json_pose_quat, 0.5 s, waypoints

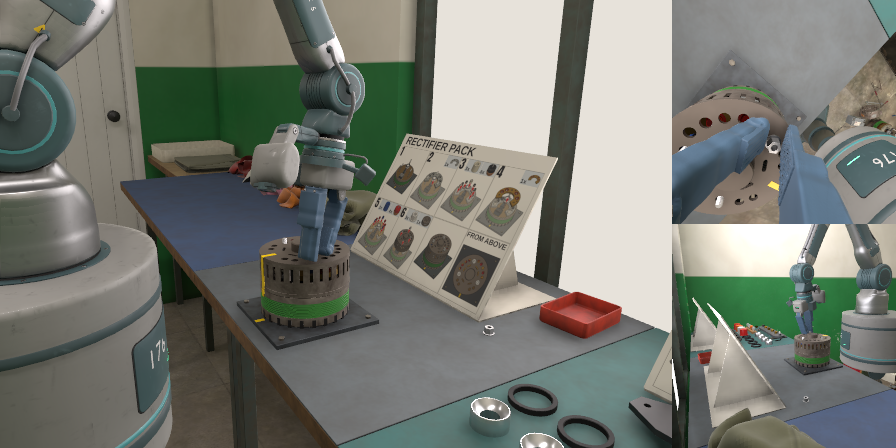R 372 148 134, -15 -16 -97, -65 -72 22, 17. Camera 328 -632 399, 10 96 -27, 99 -11 0
{"arm": {"position": [0.372, 0.148, 0.134], "rotation": [0.105, 0.927, -0.357, -0.042], "gripper": 0.017}}

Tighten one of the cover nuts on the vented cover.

{"arm": {"position": [0.373, 0.148, 0.134], "rotation": [0.109, 0.927, -0.357, -0.040], "gripper": 0.009}}
